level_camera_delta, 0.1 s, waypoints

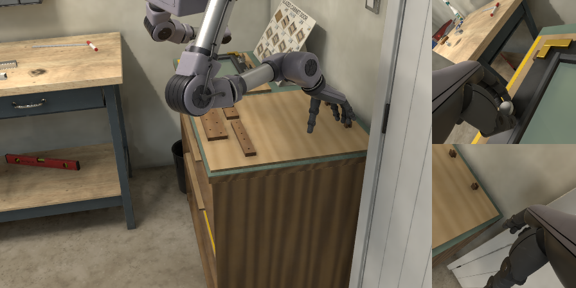R 287 670 1235, 4 100 -9, 84 2 54, 96, tips 15 -12 123, 26 105 124, 5 106 125, -16 106 122, -40 102 103. L -115 780 2015, 0 100 0, 94 0 -34, 21, tips 15 -26 124, 22 -62 125, 5 -61 125, -12 -43 56, -28 -40 50. Base. Camera 843, -2 51 86, 100 4 0

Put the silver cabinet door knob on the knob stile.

R500500500501500500500t500500500i500500500 L501500501500566500486t501489497i499509497m500504499r500501500l500501501 B500500500
